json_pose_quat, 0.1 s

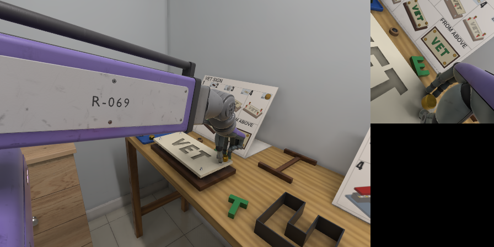R 637 120 65, -1 -1 -100, 96 28 -1, 31, tips 15 25 122, 24 71 123, 7 71 123, -9 32 79, -18 32 70. Base. Camera 186 -230 391, 59 73 -36, 78 -62 2
{"arm": {"position": [0.637, 0.120, 0.065], "rotation": [0.000, 0.598, 0.801, -0.006], "gripper": 0.031, "thumb": [0.015, 0.025, 0.122], "index": [0.024, 0.071, 0.123], "middle": [0.007, 0.071, 0.123], "ring": [-0.009, 0.032, 0.079], "little": [-0.018, 0.032, 0.070]}, "base": [0.000, 0.000, 0.000]}

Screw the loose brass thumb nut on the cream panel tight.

{"arm": {"position": [0.638, 0.120, 0.067], "rotation": [-0.002, 0.423, 0.906, -0.001], "gripper": 0.029, "thumb": [0.015, 0.027, 0.122], "index": [0.024, 0.070, 0.123], "middle": [0.007, 0.068, 0.123], "ring": [-0.009, 0.032, 0.078], "little": [-0.017, 0.032, 0.070]}}
